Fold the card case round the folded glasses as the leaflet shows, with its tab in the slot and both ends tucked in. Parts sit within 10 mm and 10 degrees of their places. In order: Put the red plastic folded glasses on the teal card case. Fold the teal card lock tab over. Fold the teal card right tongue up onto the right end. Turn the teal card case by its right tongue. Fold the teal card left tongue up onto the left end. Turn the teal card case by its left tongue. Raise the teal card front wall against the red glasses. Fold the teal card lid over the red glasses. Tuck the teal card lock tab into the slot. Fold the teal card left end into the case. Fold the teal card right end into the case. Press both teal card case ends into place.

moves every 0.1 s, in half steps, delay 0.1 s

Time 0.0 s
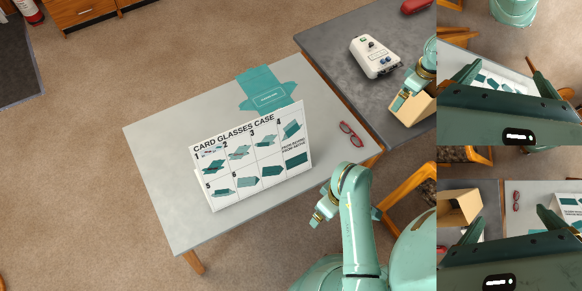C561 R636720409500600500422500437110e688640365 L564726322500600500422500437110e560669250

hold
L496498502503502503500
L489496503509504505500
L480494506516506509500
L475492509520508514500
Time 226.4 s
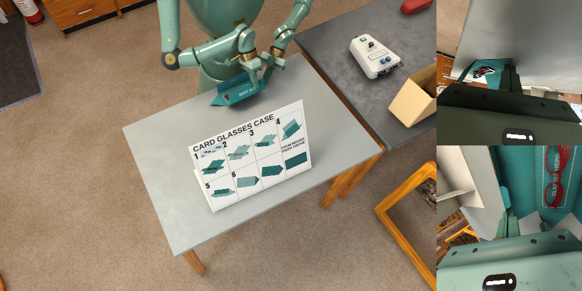C561 R524775469525584452462554575001e440742483 L534796490463573443584500445000e587755586

hold
hold
hold
R500504497496500499500
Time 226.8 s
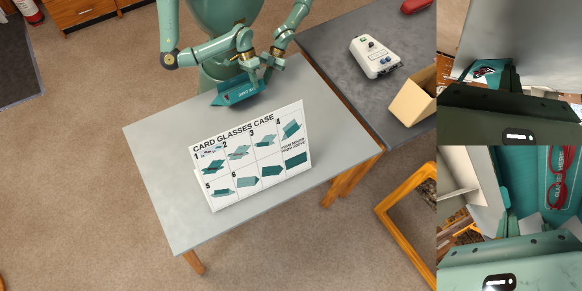C561 R524775469526582449463557573001e439742483 L534796490463573443584500445000e587755586

R500506497489500495500
R500506497483500492500
R501506499480500489500
R500508497479500491500
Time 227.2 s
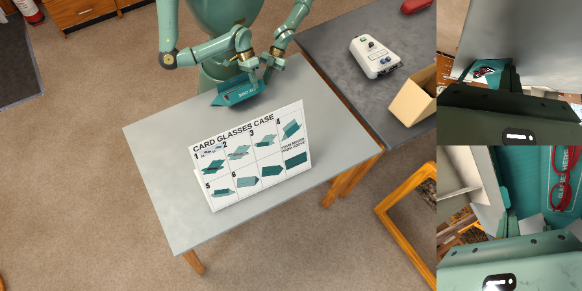C561 R524776469531573440467568565001e437743485 L534796490463573443584500446000e587755586

R500508497477500489500
R500508497477500489500
R499508499477500489500
R499508499477500489500
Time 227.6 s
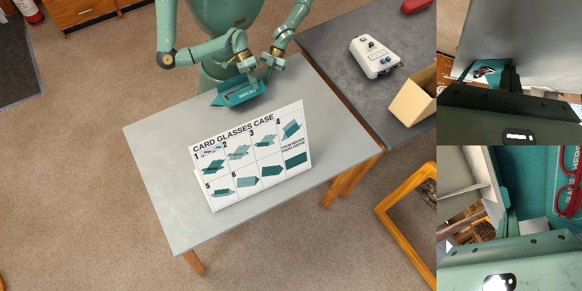C561 R524778469537560429473580553001e434744487 L534796490463573443584500446000e587755586

R497508497479500491500
R497508497484500493500
R497506497490500496500
hold
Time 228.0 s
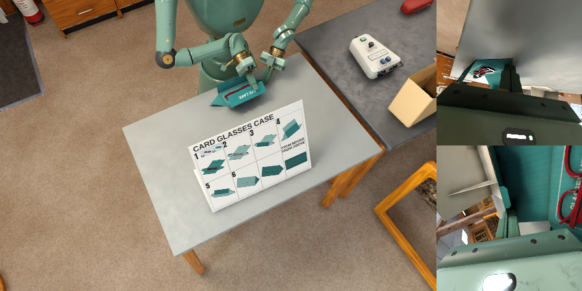C561 R524779469541546421479589541001e434746488 L534796490463573443584500446000e587755586

hold
R496500499506502503500
R497498500513502507500
R497494500517500511500
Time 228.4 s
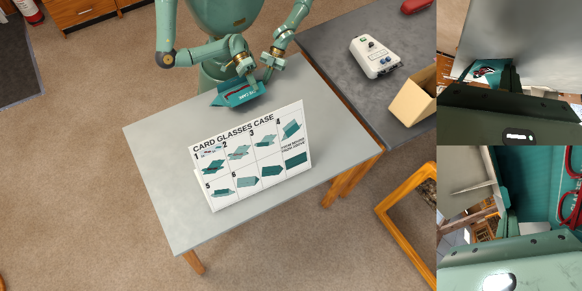C561 R524779469540549423478587544001e434746488 L534796490463573443584500445000e587755586

R496492502523500514500
R497490503526500513500e507494490
R497490503524500512500
R499490504524500512500
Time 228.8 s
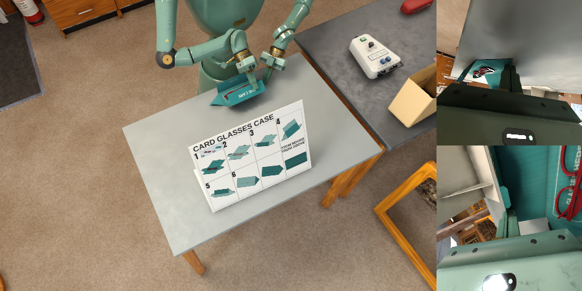C561 R524777469534566433470575559001e435745487 L534796490463573443584500445000e587755586

R497490506524500512500
R497490509523498511500
R496490510522498512500 L500514503504500498500
R497492509519500509500
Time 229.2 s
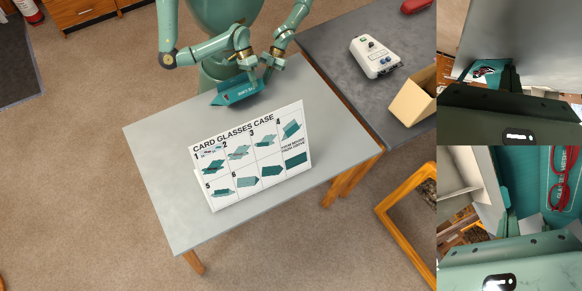C561 R523774471527580447463560571001e438745487 L534796490463573443584500445000e587755586

R497496506511500505497
R497498503
R500500500501498501500
hold
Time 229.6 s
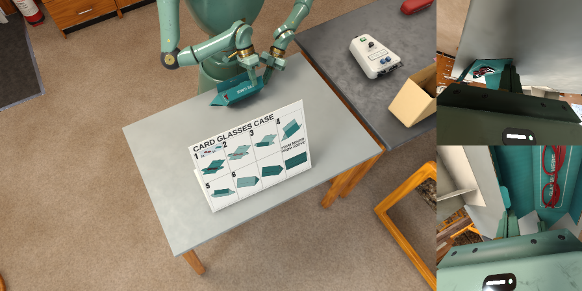C561 R522774472525584451462555575001e440745487 L534796490463573443584500445000e587755586

hold
hold
hold
R500500500500498500529
hold
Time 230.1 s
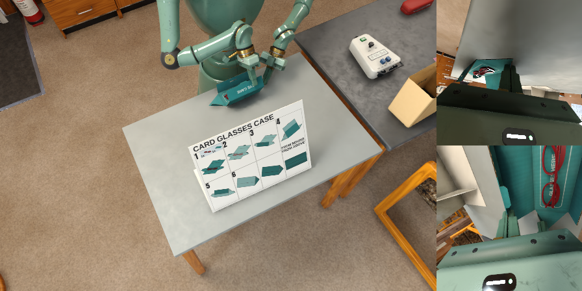C561 R522774472525584451462555574027e439745487 L534796490463573443584500445000e587755586

hold
R500500500500500500500
hold
hold
hold
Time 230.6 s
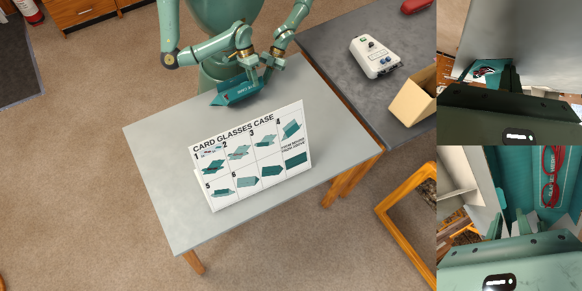C561 R522774472525584451461555574030e439745487 L534796490463573443584500445000e587755586

R499502499506500503505
R494504497511500505515
R490508499516500509500
R487510499520500511510
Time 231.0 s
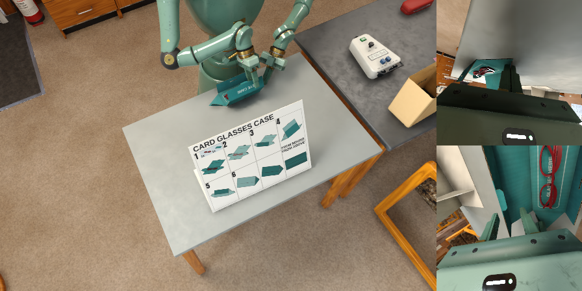C561 R521775472522588458459548578045e440745486 L534796490463573443584500445000e587755586

R487508499523500511500
R489506497524500512508
R490506499523500514500
R490506502523500514506
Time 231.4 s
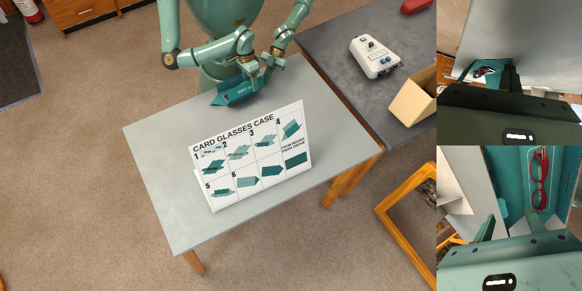C561 R518776472514596474456530585063e441743484 L534796490463573443584500445000e587755586

R492506503524500512500
R494506506524500512505
R495506509523500514500
R495504509522502512505
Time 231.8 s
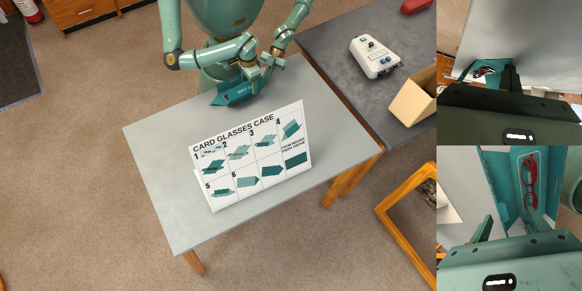C561 R517778473503600493454507588079e444740480 L534796490463573443584500445000e587755586

R495504509523500511500
R495504509524500512500
R497504506524500512500
R497502506523500511505
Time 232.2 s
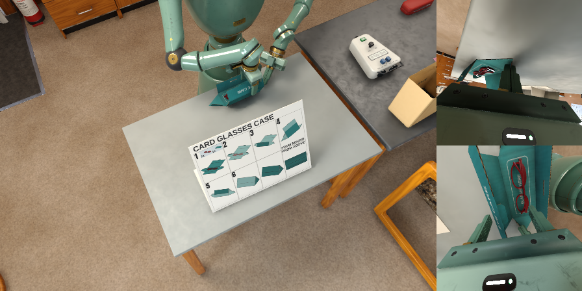C561 R516779475495599509454490588079e448736477 L534796490463573443584500445000e587755586

R493500510513500507500
R491498516
R491496516
R493496516
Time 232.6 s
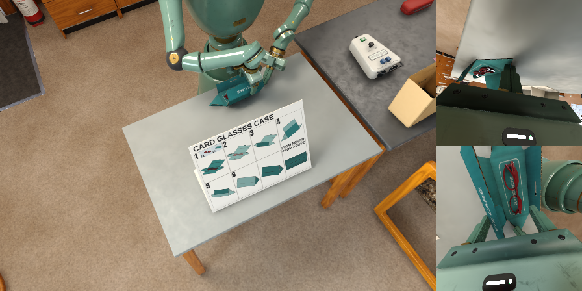C561 R514778478492599514455484588084e447735476 L534796490463573443584500445000e587755586

R492496520
R488496524
R487498526
R485500527
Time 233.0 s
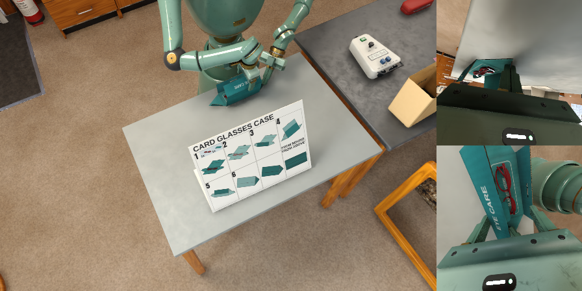C561 R512778482492599514455484588084e445735476 L534796490463573443584500445000e587755586

R484502529e487506507
R485504527
R487506526
R487510526
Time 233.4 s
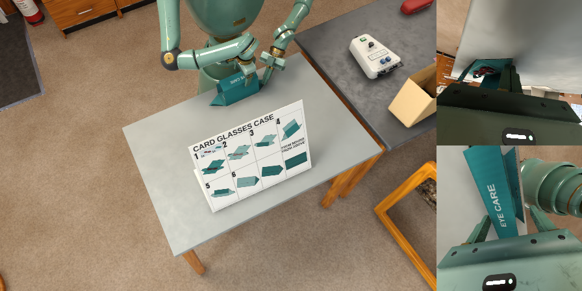C561 R508779489492599514455484588084e442736477 L534796490463573443584500445000e587755586

R489510523
R491510519
R493510513
R495508509
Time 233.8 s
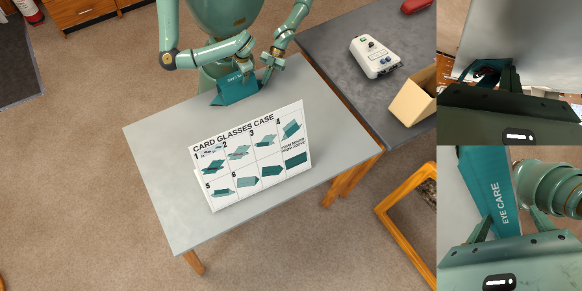C561 R506781493492599514455484588084e440738479 L534796490463573443584500445000e587755586

hold
R500502500
hold
hold
R501502499501500501496
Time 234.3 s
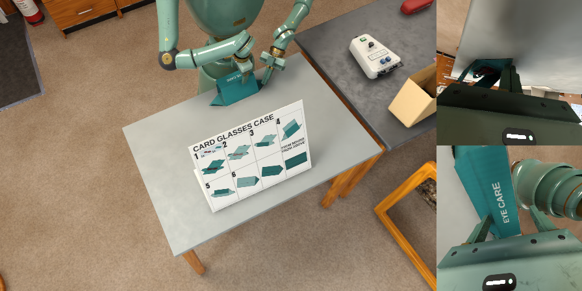C561 R506781493492599515455483588084e439738479 L534796490463573443584500445000e587755586

hold
R501502496500500500494
R503504494
R503506494500500500494
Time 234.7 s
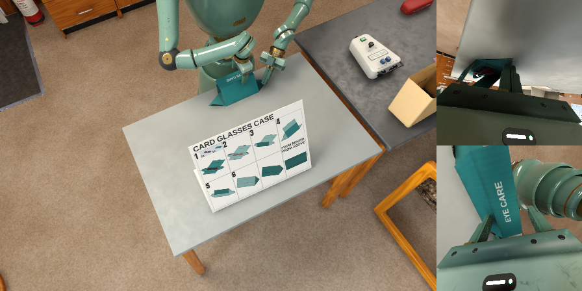C561 R507782492492599515455483588076e440738479 L534796490463573443584500445000e587755586

R506504494
R506504494499500499494
R503504494497500497500e499512510
R501506499490500493494
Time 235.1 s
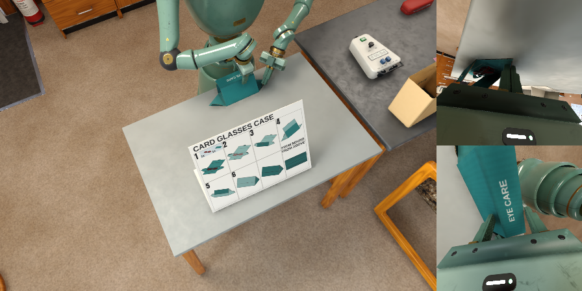C561 R507783491493599514455484588064e440740480 L534796490463573443584500445000e587755586

R500508500481500491500
R500508500479500491494
R500506500480500489500
R500506500484500491500
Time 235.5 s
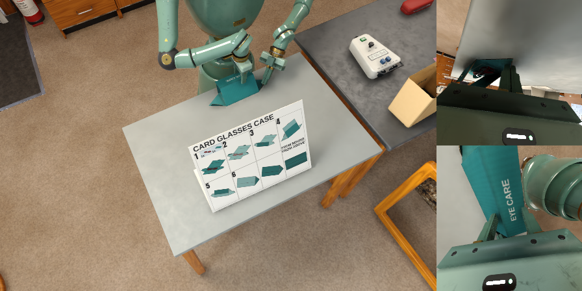C561 R508784491500600500454501589052e437743485 L534796490463573443584500445000e587755586

R500504500489500495500
R500504500493500499500
hold
R500500500
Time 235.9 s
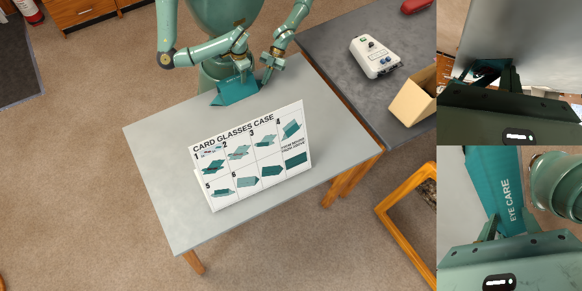C561 R507785491503600494454507589052e436744486 L534796490463573443584500445000e587755586

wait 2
R499502499
R500502497
R501504496
hold
R500504494
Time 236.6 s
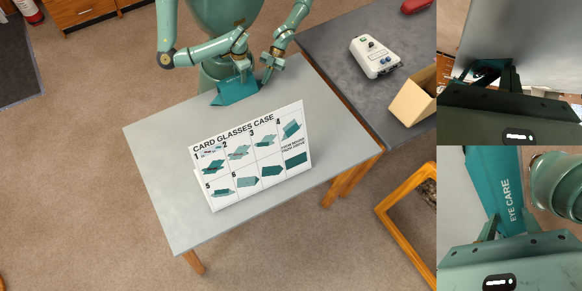C561 R508785491503600494454506589052e436744486 L534796490463573443584500445000e587755586

R501504493500500500500
R501504493
R501504493
R503504491
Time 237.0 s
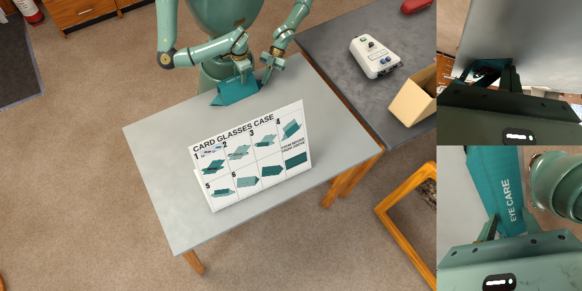C561 R508785490503600494454506589052e436744486 L534796490463573443584500445000e587755586

R504504493500500500500
R503504494
R503504494501500501500
R504504493
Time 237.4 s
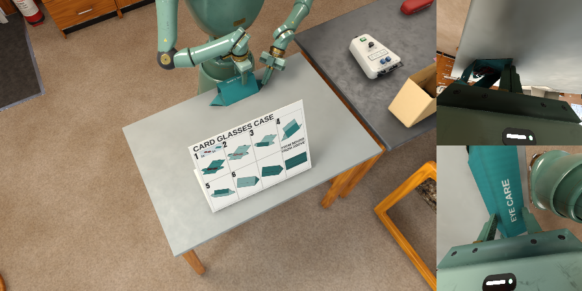C561 R508785489503600495454506589052e437744485 L534796490463573443584500445000e587755586

R503504494501500501500
R503504494
R503504494501500501500
R501504496
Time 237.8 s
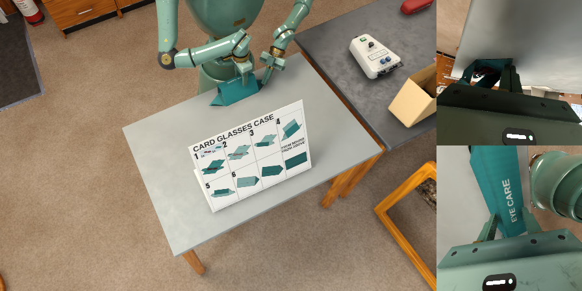C561 R509785488502600496454505589052e437743485 L534796490463573443584500445000e587755586

R501504496501500501500
hold
hold
hold
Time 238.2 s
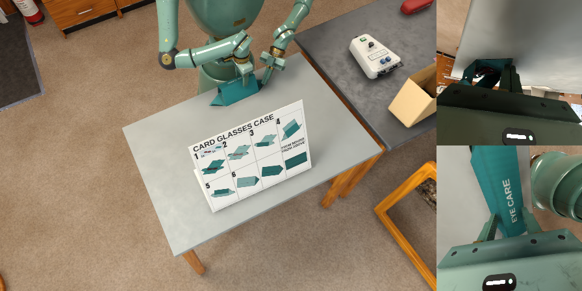C561 R509785488501600497454503589052e438743484 L534796490463573443584500445000e587755586

R500504500500500500500
R501504499
R501504499503500500500
R501504496504500501500
R501504496
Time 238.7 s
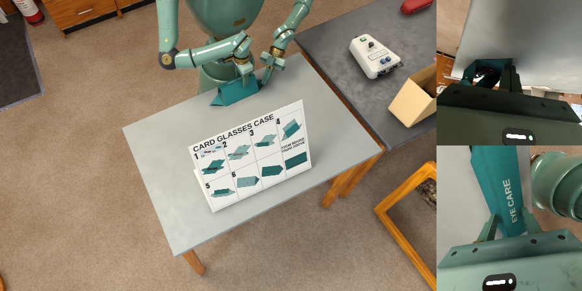C561 R510785487501600499454502589052e438743484 L534796490463573443584500445000e587755586

R501504496501500501500
R501504496503500503500
hold
R503502497501500501500
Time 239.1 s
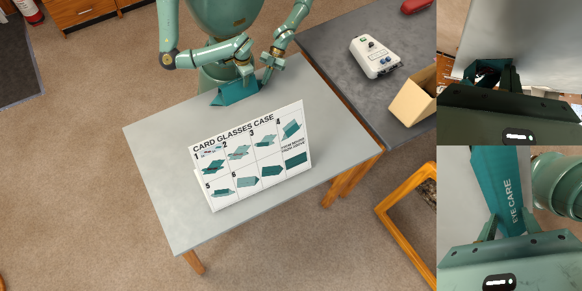C561 R510786487499600500454499589052e439743484 L534796490463573443584500445000e587755586

R501502499
R501502499
hold
hold
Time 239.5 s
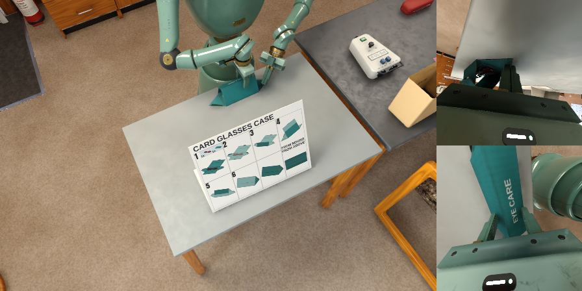C561 R510786486499600501454499589052e439743484 L534796490463573443584500445000e587755586

hold
R500502497503500500500
R501504496504500501500
R501504496503500503500
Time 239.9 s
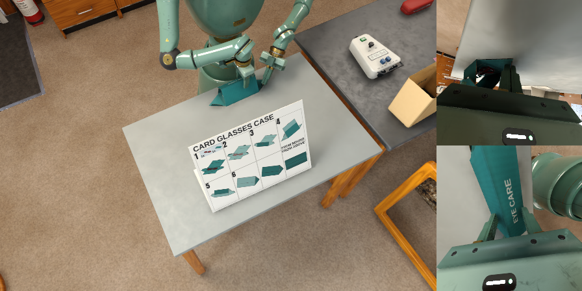C561 R510786486498600503454496589052e439743484 L534796490463573443584500445000e587755586

R501504496503500503500
R501504496504500501500
R503504494504500501500
R503504494504500501500
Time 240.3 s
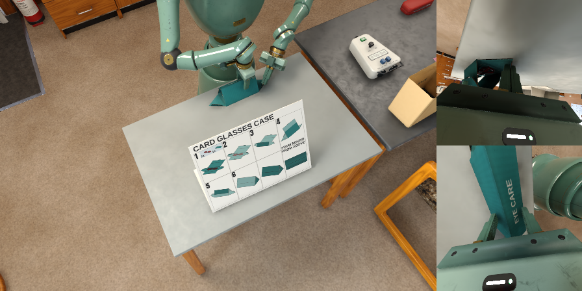C561 R510787485497600506454493589052e440742483 L534796490463573443584500445000e587755586

R503504497504500501500
R503504497503500503500e507504504
R503504497503500503500
R501504496504500501500
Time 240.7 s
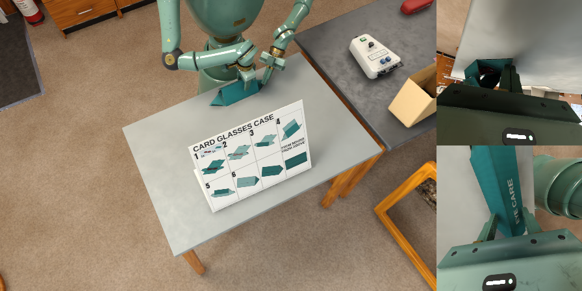C561 R511788485495599509454490588052e442742483 L534796490463573443584500445000e587755586

R501504496
R501504496501500501500
hold
hold
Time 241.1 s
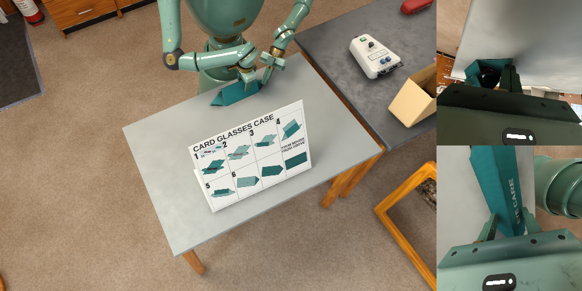C561 R511788484494599511454487588052e443742483 L534796490463573443584500445000e587755586

R500500500
hold
hold
hold
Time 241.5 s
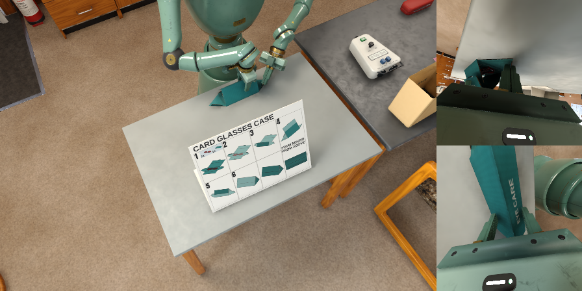C561 R511788484494599511454488588052e443742483 L534796490463573443584500445000e587755586

hold
R500500500499500499500
R500498500
R500498500497500497500
R500498500496500499500
R499496501496500499500
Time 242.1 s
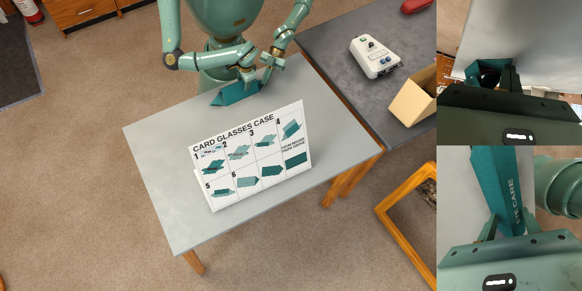C561 R511788485495599509454490588052e442742483 L534796490463573443584500445000e587755586

R499496501
R499498501499500499500
R500498500497500497500
R500498500
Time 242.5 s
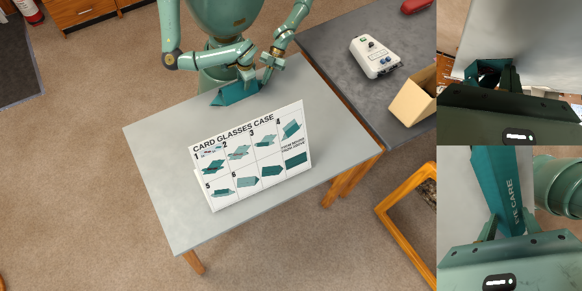C561 R510787485497600507454492589052e441742483 L534796490463573443584500445000e587755586

hold
hold
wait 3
R503500500
hold
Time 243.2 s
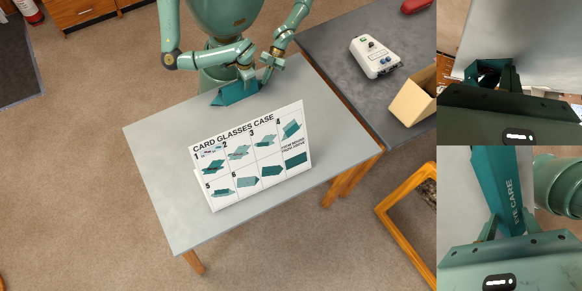C561 R510787485497600507454493589052e441742483 L534796490463573443584500445000e587755586

hold
hold
R500500500
hold
R500498500
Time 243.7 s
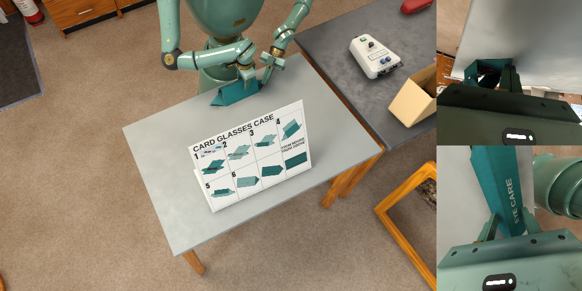C561 R511787485497600507454493589052e441742483 L534796490463573443584500445000e587755586

hold
hold
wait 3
R501500499501500501500
R501500499503500503500
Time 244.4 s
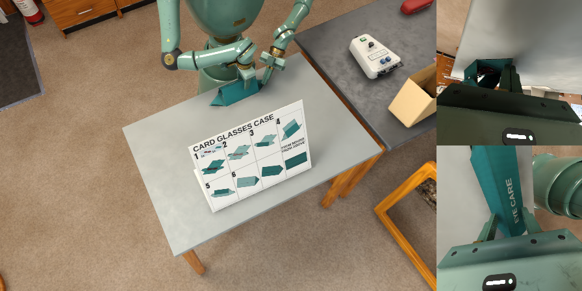C561 R511786485496600507454492589052e441742483 L534796490463573443584500445000e587755586

R500500497503500503500
R500500497504500501500
hold
R503500497501500501500
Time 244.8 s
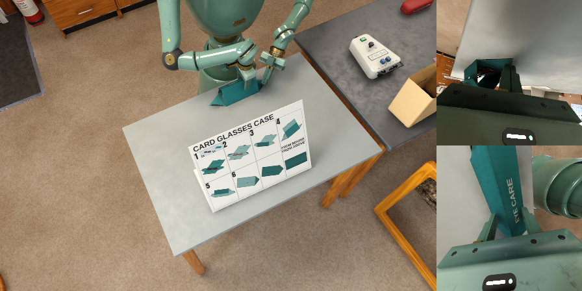C561 R511786485495599510454489588052e442741482 L534796490463573443584500445000e587755586

R503502497501500501500
R500502497
R499500499
hold
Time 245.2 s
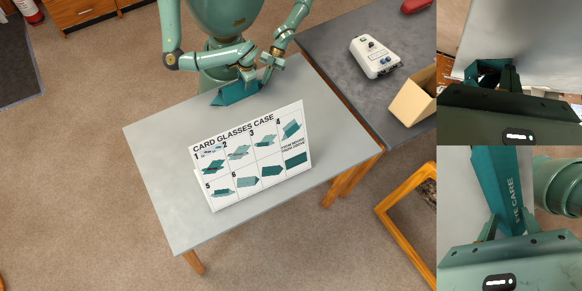C561 R511787485494599510455488588052e442741482 L534796490463573443584500445000e587755586

hold
R501500499501500501500
R501500499504500501500
R501500499507500504500
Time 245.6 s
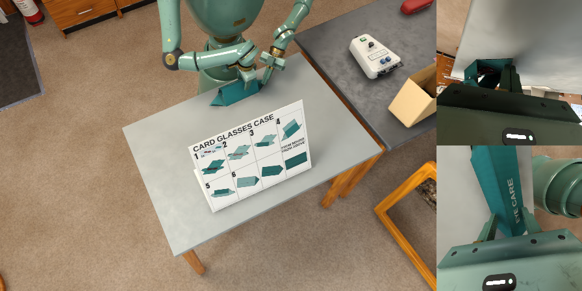C561 R511786485494599511455487588052e443741482 L534796490463573443584500445000e587755586

R501500499509500505500
R501500499510500504500
R501500499510500504500
R500500497507500504500
